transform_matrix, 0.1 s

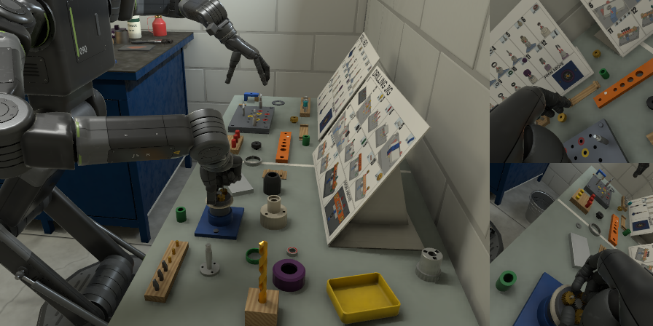R 428 -250 868, 1 3 -100, 0 100 3, 11, tips 18 28 106, 17 65 108, 7 44 72, -10 42 63, -21 40 57. L 429 271 972, 0 0 -100, -100 0 0, 96, tips 15 12 123, 21 -106 124, 4 -106 125, -13 -107 122, -28 -104 102. Base. Camera 589 -980 1334, -12 88 -46, 99 13 -1
right matrix: -1.000 0.003 0.006 0.428 0.003 0.999 0.034 -0.250 -0.006 0.034 -0.999 0.868; gripper: 0.011; thumb: 0.018 0.028 0.106; index: 0.017 0.065 0.108; middle: 0.007 0.044 0.072; ring: -0.010 0.042 0.063; little: -0.021 0.040 0.057
left matrix: 0.000 -1.000 -0.001 0.429 -1.000 0.000 0.000 0.271 0.000 0.001 -1.000 0.972; gripper: 0.096; thumb: 0.015 0.012 0.123; index: 0.021 -0.106 0.124; middle: 0.004 -0.106 0.125; ring: -0.013 -0.107 0.122; little: -0.028 -0.104 0.102
base: 0.000 0.000 0.000

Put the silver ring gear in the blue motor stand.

right matrix: -1.000 -0.006 0.005 0.429 -0.006 0.999 0.035 -0.243 -0.005 0.035 -0.999 0.888; middle: 0.007 0.043 0.074; ring: -0.010 0.042 0.065; little: -0.021 0.039 0.059
left matrix: 0.000 -1.000 0.000 0.429 -1.000 0.000 -0.001 0.271 0.001 0.000 -1.000 0.972
